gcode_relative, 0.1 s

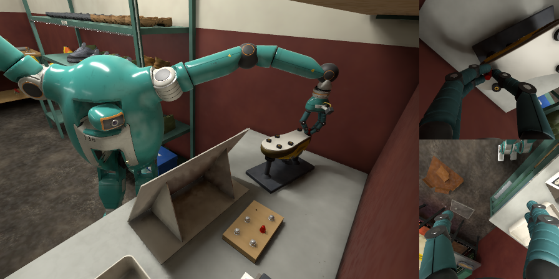R 365 -306 467, 0 0 -100, 0 100 0, 126, tips 0 -75 146, 12 74 147, -12 74 147. L 99 826 198, 1 0 -100, 4 -100 0, 6, tips 0 13 146, 12 -5 144, -12 -13 146. Base. Camera 849 334 600, -86 8 -51, 7 100 4

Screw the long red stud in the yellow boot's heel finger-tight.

T2 G91 G1 X-0.4 Y0.9 Z-0.7 A0.2 B0.2 C7.2 S9.8
T2 M100 (thumb) 0.0 2.7 0.3
T2 M100 (index) 0.0 -1.6 0.6
T2 M100 (middle) 0.0 -2.8 0.7
